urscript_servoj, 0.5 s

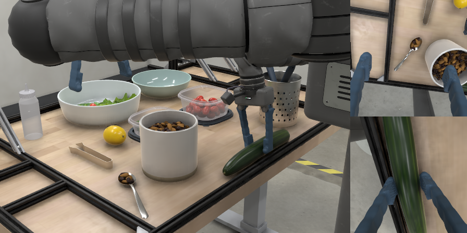R joints 47 40 -71 116 108 -121 21, 370 -155 33, -17 0 -98, 98 0 -17, 40. L joints 83 40 -72 95 134 -131 102, 555 208 270, 0 0 -100, 0 -100 0, 124. Camera -197 763 549, 64 -67 -38, -73 -69 -1
servoj([0.8278, 0.7016, -1.2320, 2.0181, 1.8890, -2.1124, 0.3657]) # right
rq_move(172) # right
servoj([1.4555, 0.6910, -1.2585, 1.6585, 2.3323, -2.2861, 1.7773]) # left
rq_move(0) # left

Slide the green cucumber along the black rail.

servoj([0.8263, 0.6985, -1.2327, 2.0137, 1.8850, -2.1104, 0.3633]) # right
rq_move(141) # right
